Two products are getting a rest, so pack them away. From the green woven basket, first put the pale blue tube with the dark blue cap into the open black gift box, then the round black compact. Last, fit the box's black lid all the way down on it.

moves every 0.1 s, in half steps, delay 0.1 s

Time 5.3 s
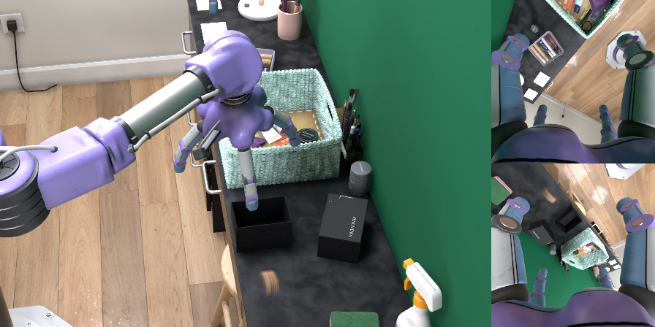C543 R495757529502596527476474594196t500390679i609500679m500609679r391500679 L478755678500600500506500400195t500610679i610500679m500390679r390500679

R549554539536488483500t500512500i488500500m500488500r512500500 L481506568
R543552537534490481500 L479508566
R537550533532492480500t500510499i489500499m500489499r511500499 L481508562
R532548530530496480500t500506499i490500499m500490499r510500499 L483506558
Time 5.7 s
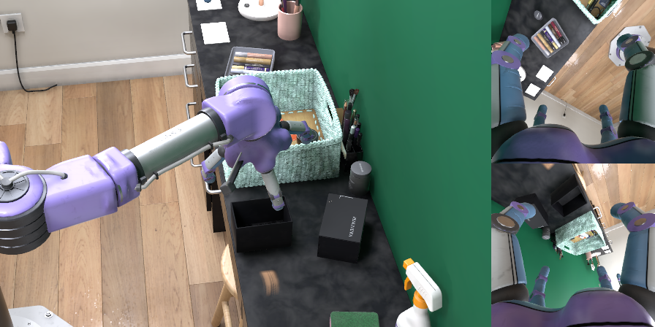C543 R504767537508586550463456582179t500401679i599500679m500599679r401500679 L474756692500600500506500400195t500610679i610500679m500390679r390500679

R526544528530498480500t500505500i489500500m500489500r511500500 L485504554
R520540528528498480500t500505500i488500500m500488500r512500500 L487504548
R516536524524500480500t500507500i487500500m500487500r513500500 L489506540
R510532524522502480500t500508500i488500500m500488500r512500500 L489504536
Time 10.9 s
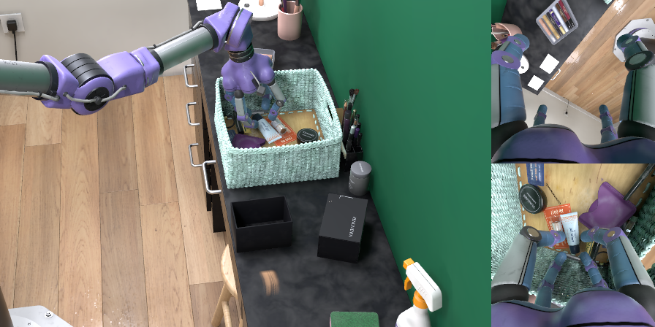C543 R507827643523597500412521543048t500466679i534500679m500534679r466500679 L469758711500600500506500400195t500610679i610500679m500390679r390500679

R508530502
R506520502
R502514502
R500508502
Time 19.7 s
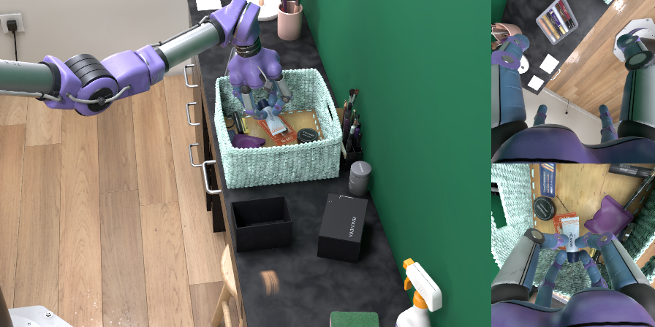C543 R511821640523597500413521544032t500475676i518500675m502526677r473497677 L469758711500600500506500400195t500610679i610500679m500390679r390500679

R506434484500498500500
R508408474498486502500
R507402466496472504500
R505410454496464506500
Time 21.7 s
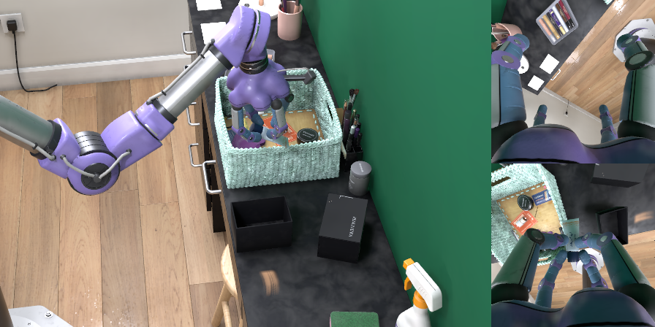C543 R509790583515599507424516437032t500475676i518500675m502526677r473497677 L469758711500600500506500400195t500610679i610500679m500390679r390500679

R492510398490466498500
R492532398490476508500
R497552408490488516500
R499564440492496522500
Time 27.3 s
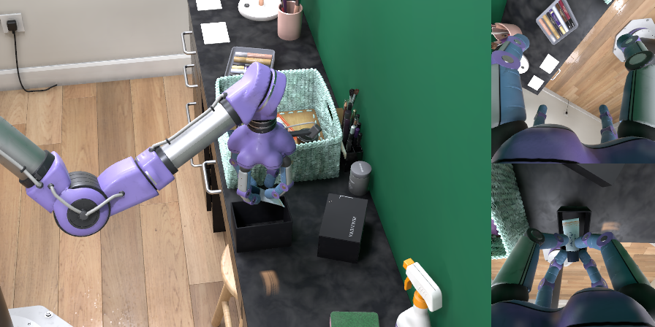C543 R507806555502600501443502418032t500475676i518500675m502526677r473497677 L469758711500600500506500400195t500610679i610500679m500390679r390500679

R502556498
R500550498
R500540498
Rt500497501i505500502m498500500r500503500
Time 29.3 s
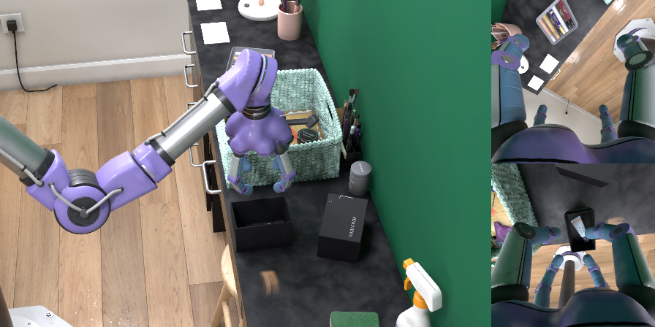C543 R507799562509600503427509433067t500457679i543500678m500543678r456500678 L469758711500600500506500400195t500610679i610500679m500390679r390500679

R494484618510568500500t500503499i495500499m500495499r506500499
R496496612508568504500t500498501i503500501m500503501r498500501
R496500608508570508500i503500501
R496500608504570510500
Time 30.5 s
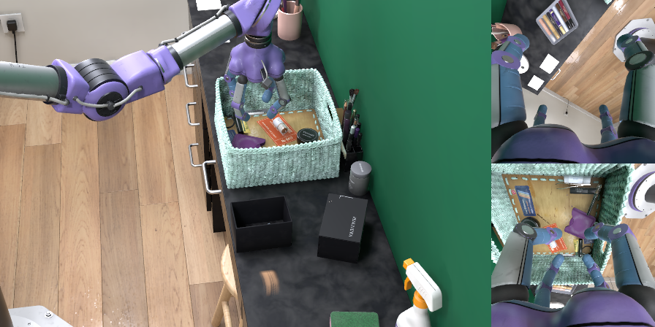C543 R505811628498600499419499558066t500458679i543500679m500543679r457500678 L469758712500600500506500400195t500610679i610500679m500390679r390500679

R502604498
R496570496
R486534494502500496500
R476510494
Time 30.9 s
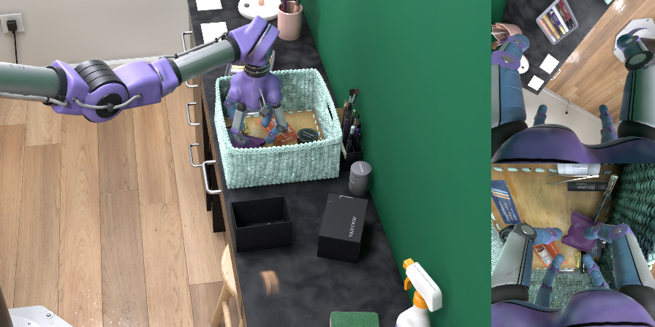C543 R504830628499600499419500559066t500458679i543500679m500543679r457500678 L469759711500600500506500400195t500610679i610500679m500390679r390500679

R472502494
R472502494
R470502494
R470502494
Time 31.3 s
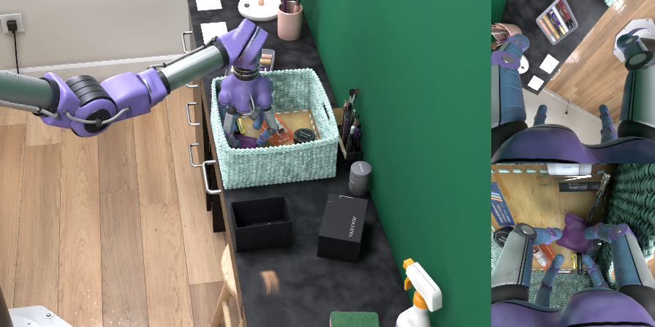C543 R498830627500600500419500559066t500458679i543500679m499543679r457500678 L469758711500600500506500400195t500610679i610500679m500390679r390500679

R472502494m501501500
R480500494
R490500498
hold
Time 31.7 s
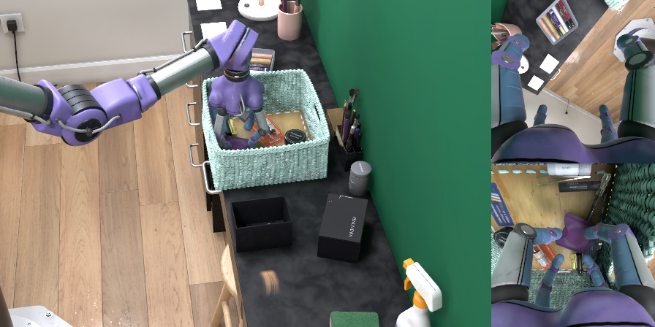C543 R494830626500600500419500559066t500458679i542500679m500543679r457500678 L469758711500600500506500400195t500610679i610500679m500390679r390500679

Rm501500501
Ri501501501
hold
R502500500t500496500i504501500m500503500r496500500
R520496498502504498500i504501500
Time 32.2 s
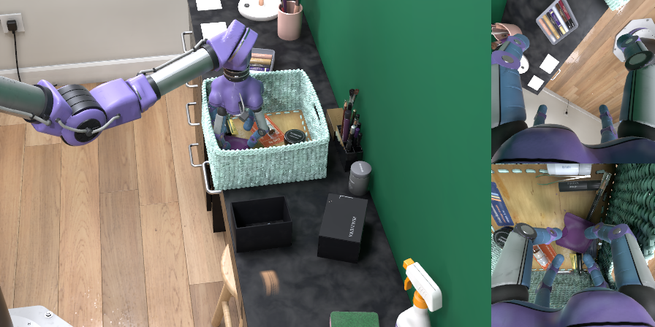C543 R493830626500600500419500559066t500457679i544500679m501543679r457500679 L469758711500600500506500400195t500610679i610500679m500390679r390500679

R542494495502508496500t500495500i507500500m499505499r495500500
R562492493504512496500t500485500i515500500m499515500r485500501
R570492493506514494500t500495500i504499500m500506500r495500501
R574496491506516492500t500488500i512499500m500513500r487500500
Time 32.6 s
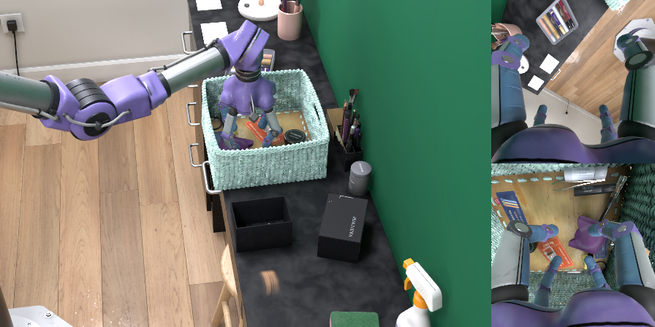C543 R503829625502600502423501563089t500445679i555501679m500553679r447500679 L469758711500600500506500400195t500610679i610500679m500390679r390500679

R572500491506514492500t500496500i504500500m500505500r495500500
R562500493504510494500t500484500i516500500m500516500r484500500
R548502495502506496500t500478500i522500500m500522500r477500500
R528502500
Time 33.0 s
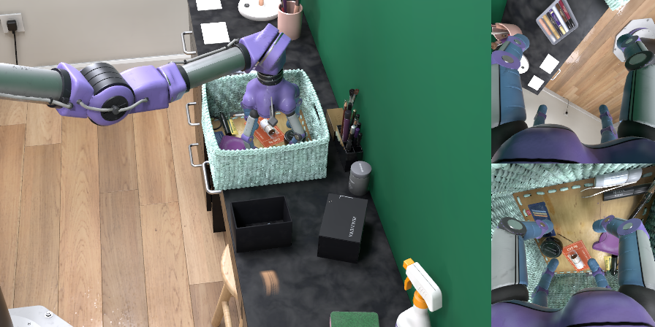C543 R516829624506600504429501570114t500433679i566500680m500566680r434500680 L469758711500600500506500400195t500610679i610500679m500390679r390500679

Ri511500499
Rm500504499
hold
hold
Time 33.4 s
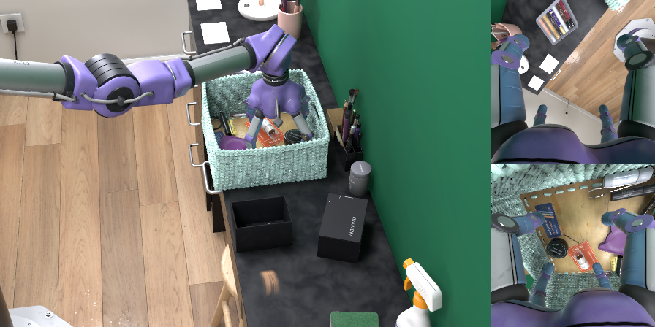C543 R519829624507600504429502570143t500418679i581500679m500581679r418500679 L469758711500600500506500400195t500610679i610500679m500390679r390500679

R506512502
R512524504502500498500
R510526504
R502522502
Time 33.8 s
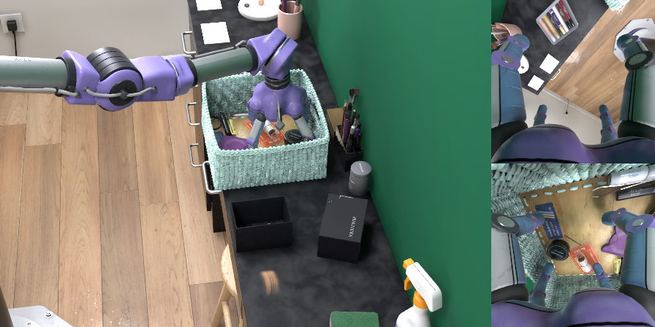C543 R520832624507600505429502571144t500418679i581500679m500581679r418500679 L469758712500600500506500400195t500610679i610500679m500390679r390500679

R496514496500500502500
R492508490498500506500
R490502484496502508500
R486500484496502510500
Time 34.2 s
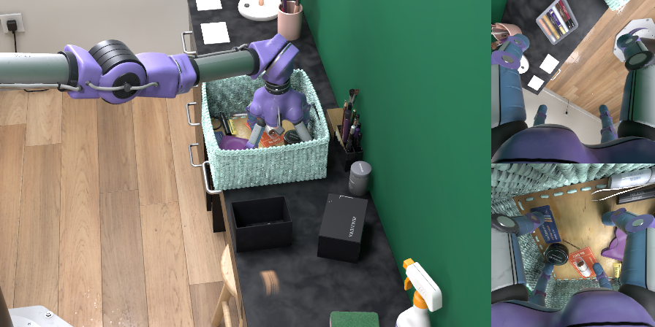C543 R519835623505600504429501571144t500418679i581500679m500581679r418500679 L469758711500600500506500400195t500610679i610500679m500390679r390500679

R486496484498502510500
R488494486498502508500
hold
R496498498
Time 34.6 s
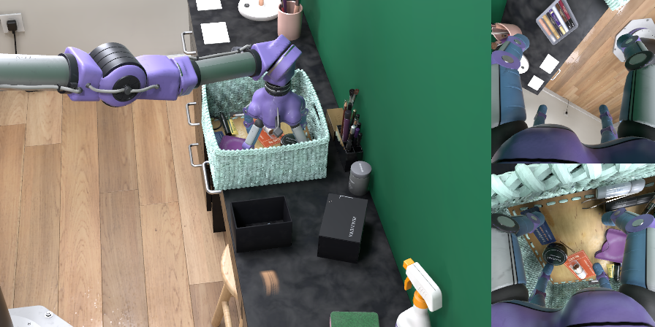C543 R517834620499600502430498572144t500418679i581500679m500581679r418500679 L469758711500600500506500400195t500610679i610500679m500390679r390500679

hold
R500500498500500502500
hold
hold
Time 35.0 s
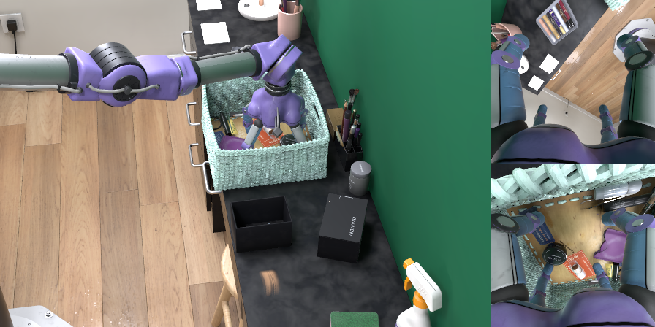C543 R516834620498600502430497572144t500418679i581500679m500581679r418500679 L469758711500600500506500400195t500610679i610500679m500390679r390500679

hold
R506500506500494496500t500504500i497500500m500497500r502500500
R512500510502488492500t500507500i492500500m500492500r507500500
R518500516502482488500t500510500i487500500m500487500r512500500
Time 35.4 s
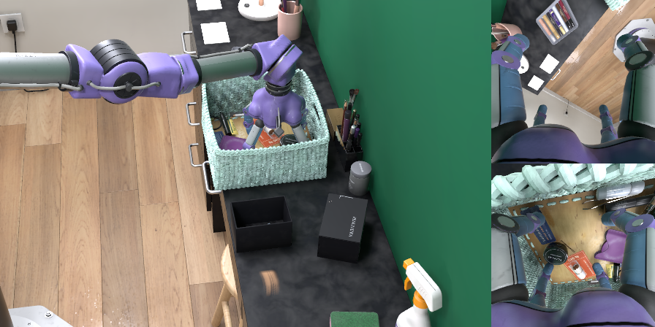C543 R517834620500600502428498570140t500421679i580500679m500580679r419500679 L469758711500600500506500400195t500610679i610500679m500390679r390500679

R522504516502478486500t500508500i492500500m500491500r508500500
R526502520502474484500t500506500i488500500m500488500r511500500
R524504516502472484500t500509500i488500500m500488500r512500500
R520502514502474484500t500511500i488500500m500488500r512500500
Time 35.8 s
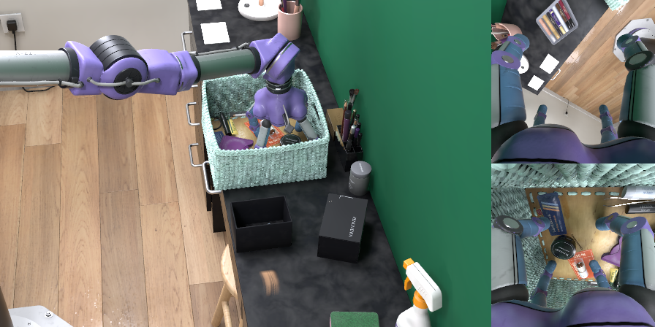C543 R521835623508600504419504559119t500430679i568500679m500568679r430500679 L469758711500600500506500400195t500610679i610500679m500390679r390500679

R516502512502480488500t500512500i488500500m500488500r512500500
R510502508500488492500t500512500i488500500m500488500r513500500
R508504504500494496500t500513499i488500500m500488500r513500499
R502504500t500513500i488500500m500488500r513500500
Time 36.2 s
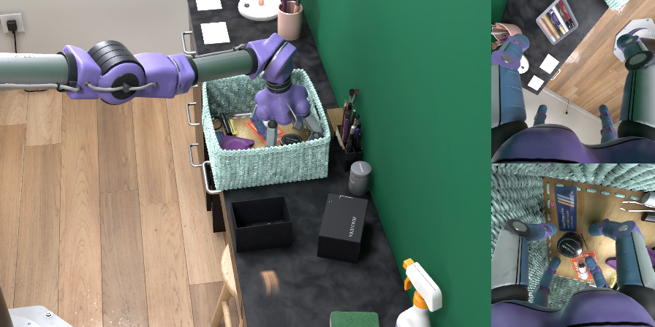C543 R525835626515599506412511546088t500445679i553500679m500553679r445500679 L469758711500600500506500400195t500610679i610500679m500390679r390500679

R500504500t500512500i488500500m500488500r513500500
R500504500t500512500i488500500m500488500r512500500
Rt500513500i488500500m500488500r513500500
Rt500499500i488500500m500488500r500500499
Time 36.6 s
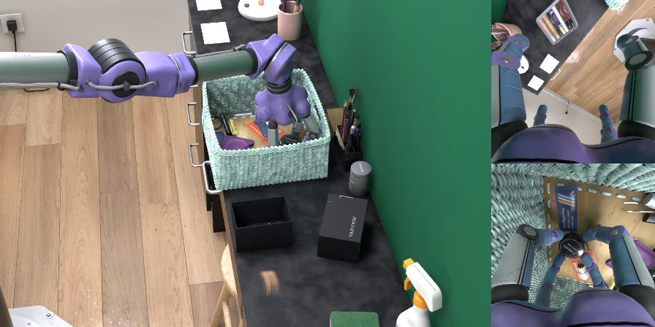C543 R525835626516599506412511545058t500461679i538500679m500538679r461500679 L469758711500600500506500400195t500610679i610500679m500390679r390500679

Rt500503499i497500499m500497499r504499498
Rt500509497i491499496m500491496r512499496
R500504500502500498500t500513496i487500494m501488494r518500495
R500494500t500513495i486500494m501486494r518500494
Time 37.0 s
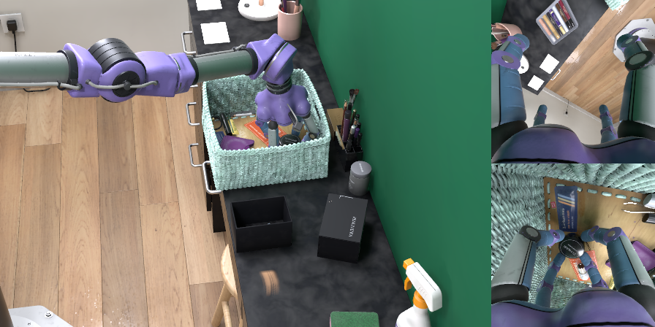C543 R525835626516599506412511546051t500463680i535500679m499534679r462500680 L469758711500600500506500400195t500610679i610500679m500390679r390500679

R498478498
R498460498500500500500
R494452496t500511496
R496458498
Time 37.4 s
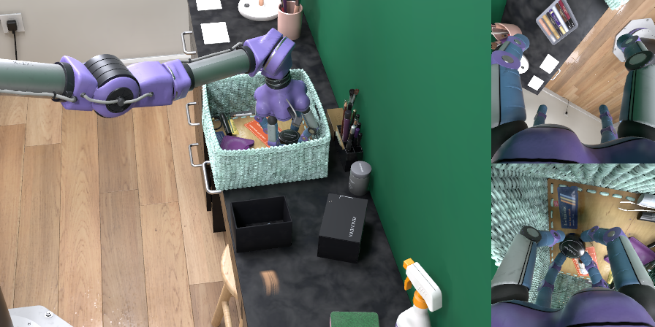C543 R525830625517598507412512545049t500465679i534500679m501534679r464501680 L469758711500600500506500400195t500610679i610500679m500390679r390500679

R496478498
R500492500
R500500500
hold
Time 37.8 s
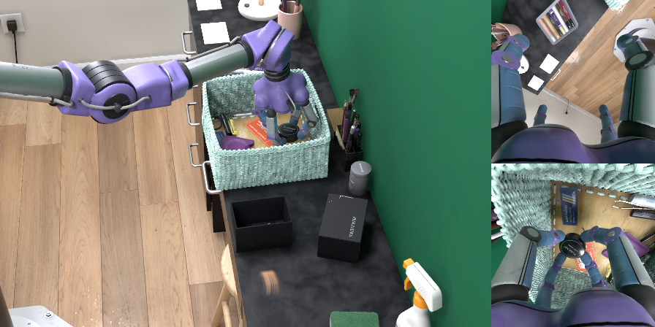C543 R524825625516598507412512545049t500465679i534500679m501534679r464501680 L469758711500600500506500400195t500610679i610500679m500390679r390500679

hold
hold
R496478496
R494452490
R490428486
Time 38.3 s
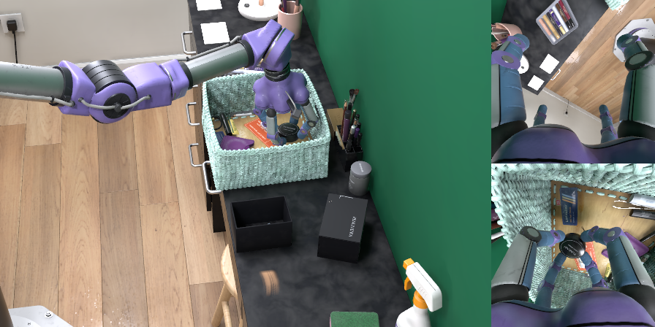C543 R524824625516598507412511545049t500465679i534500679m501534679r464501680 L469759711500600500506500400195t500610679i610500679m500390679r390500679

R488412480
R483408464
R481416446
R479438424498502504500
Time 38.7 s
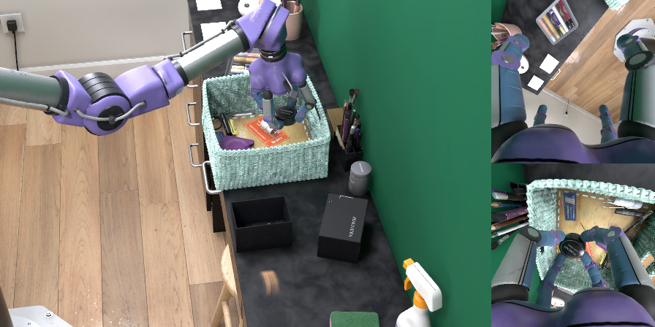C543 R521807620517598507412512546049t500465679i534500679m501534679r464501680 L469758712500600500506500400195t500610679i610500679m500390679r390500679

R479460410498502506500
R478480398496504508500
R480494396496506510500
R480500394496508510500
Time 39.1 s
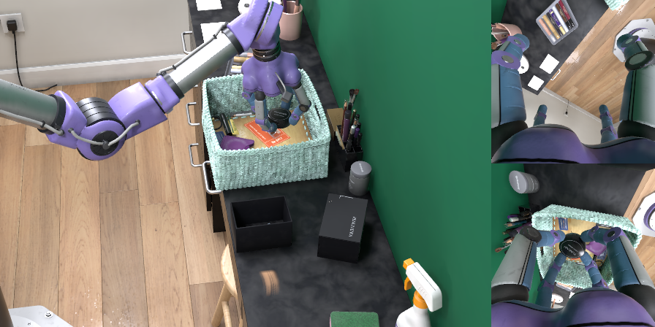C543 R517797603516599506412511547049t500465679i534500679m501534679r464501680 L469758711500600500506500400195t500610679i610500679m500390679r390500679

R480502394498508510500
R480500392498510506500
R480502392498510504500
R480506394498508504500
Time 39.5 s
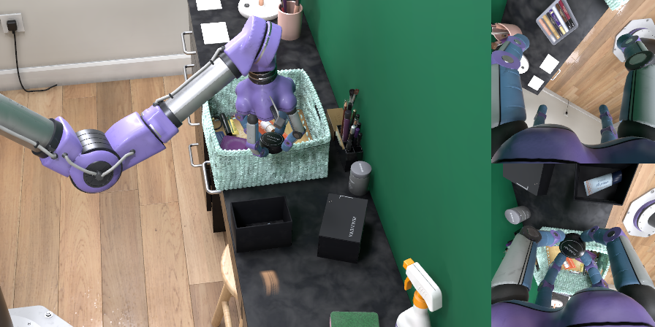C543 R512797581512599504415508552049t500465679i534500679m501534679r464501680 L469758711500600500506500400195t500610679i610500679m500390679r390500679

R480514396498508506500
R485536408496508510500
R487556424496506516500
R493564454496504516500
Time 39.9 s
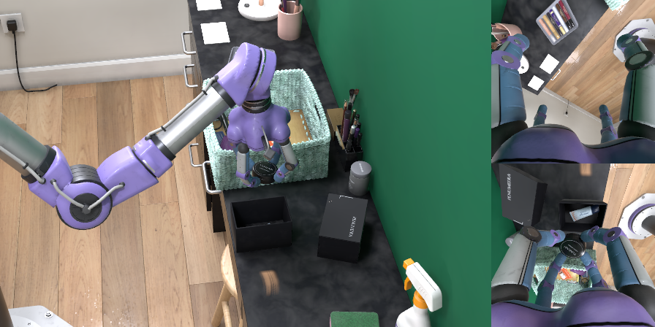C543 R508800560509600502418506557049t500465679i534500679m501534679r464501680 L469758711500600500506500400195t500610679i610500679m500390679r390500679

R498556480496502512500
R498536498
R500514502
hold
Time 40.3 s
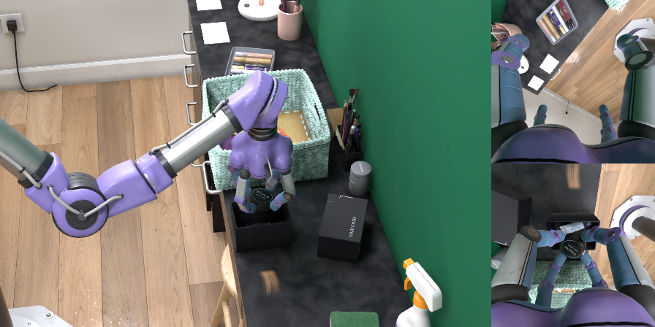C543 R507812554500600500419500558049t500465679i534500679m501534679r464501680 L469759712500600500506500400195t500610679i610500679m500390679r390500679

hold
hold
R504520500
R508540500
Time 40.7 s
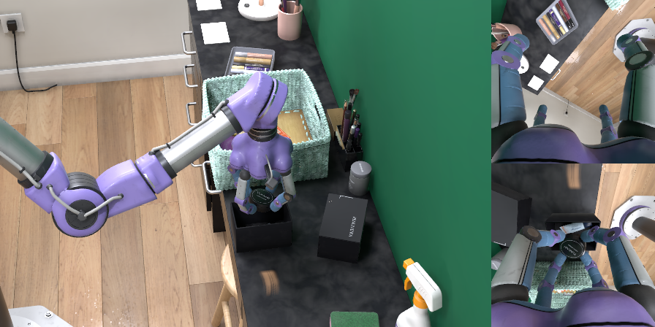C543 R507812554500600500419500558049t500465679i534500679m501534679r464501680 L469758711500600500506500400195t500610679i610500679m500390679r390500679

R510548500
R508538500t500509497i490500496m499490496r512499495
R504520502t500503499i496500499m500496499r504500499
R502504502t500499500i501500500m500501500r499500500
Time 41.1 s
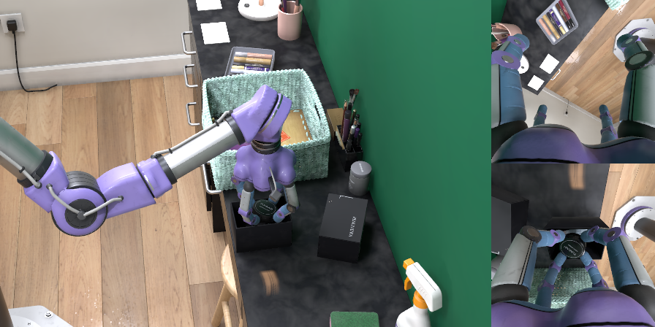C543 R509820554500600500419500558050t500465680i534500679m501534679r464501680 L469758711500600500506500400195t500610679i610500679m500390679r390500679

R500494500t500497500i503500500m500503500r497500500
R500492500t500495500i505500500m500505500r495500500
R500494498t500485499i515500499m500516499r486499499
Rt500485498i512500499m500513499r488499498
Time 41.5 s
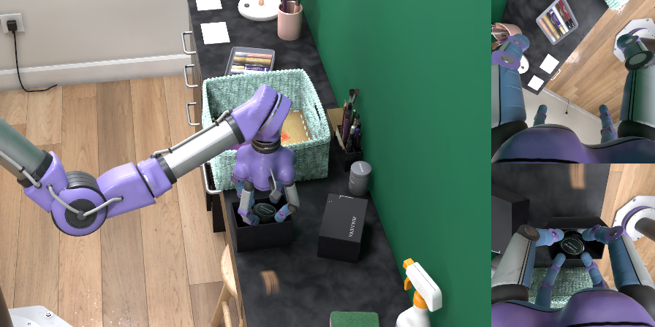C543 R509820555500600500419500558058t500461679i539500679m501538680r460501680 L469758711500600500506500400195t500610679i610500679m500390679r390500679

Rt500485500m499509500r488500499
Rt500487501i507499501m498508501r488503500
Rt500489502m498506501r490503501
R506488500t500486502i509500501m498511501r486503501
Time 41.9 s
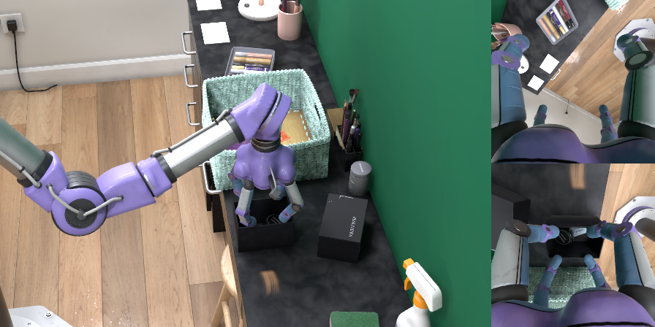C543 R509819554501600500419501558080t500448677i548500678m501547678r452499677 L469758711500600500506500400195t500610679i610500679m500390679r390500679

R518462500502502500500i510499501m498510501r487502502
R546448497502512496500t500488500i519499500m499520500r484500500
R584458495502526492500t500490500i517500500m500517500r487499500
R610478494504536490500
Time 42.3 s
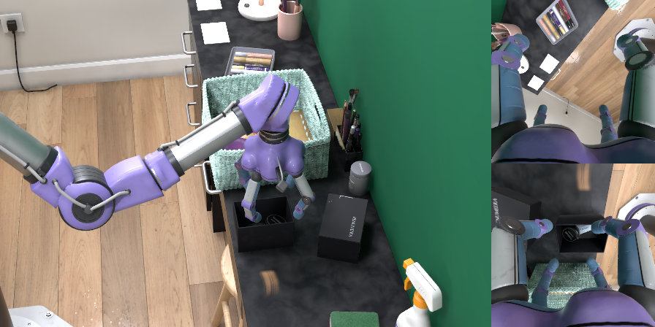C543 R515812554502600501422501563111t500433679i563500679m499563679r435501678 L469758711500600500506500400195t500610679i610500679m500390679r390500679

R620490494506540488500t500486500i517500500m501517500r485500500
R614500494504538486500t500487500i514500500r486500501 L500500500
R600510496502528488500r490500500
R586520497502520488500
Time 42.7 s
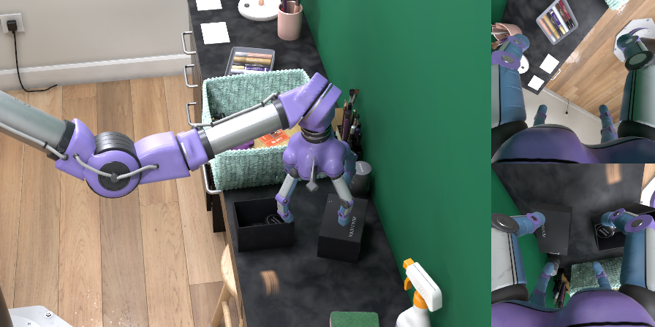C543 R537810553508600503440503580141t500419679i580500679m500580679r420500679 L469758711500600500506500400195t500610679i610500679m500390679r390500679

R562530497500512490500
R538538497
R520530500
R508516500
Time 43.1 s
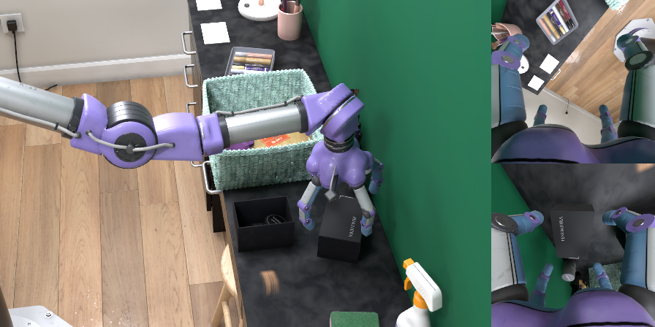C543 R551817552512599502448504585147t500417679i583500679m500583679r416500679 L469759712500600500506500400195t500610679i610500679m500390679r390500679

R502504500
hold
hold
hold
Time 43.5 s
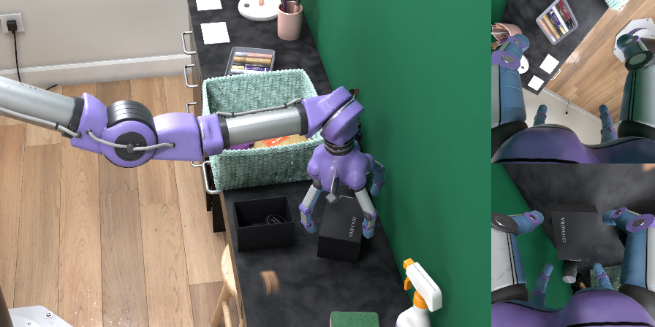C543 R551818552513599502448505585147t500417679i583500679m500583679r416500679 L469758711500600500506500400195t500610679i610500679m500390679r390500679

R502528502
R504554502
R504564504
R504556502
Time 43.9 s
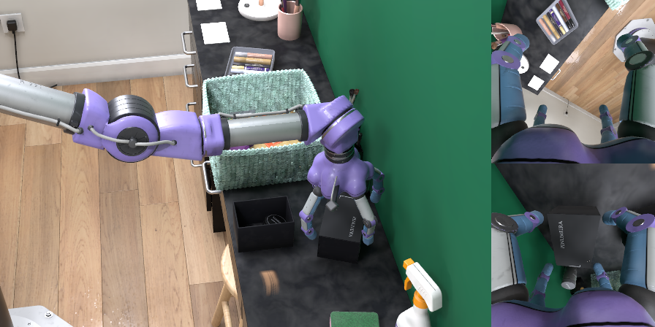C543 R552825552513599502448505585147t500417679i583500679m500583679r416500679 L469758712500600500506500400195t500610679i610500679m500390679r390500679

R502534502
hold
hold
Rt500508500i495500500m500495500r506500500
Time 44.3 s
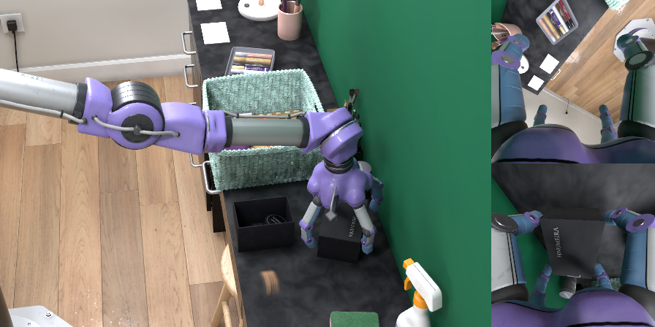C543 R552831553513599502448505585147t500417679i583500679m500583679r416500679 L469758711500600500506500400195t500610679i610500679m500390679r390500679

hold
Rt500505500i495500500r506500500
Ri495500500m500495500r506500500
Ri495500500m500495500r505500500
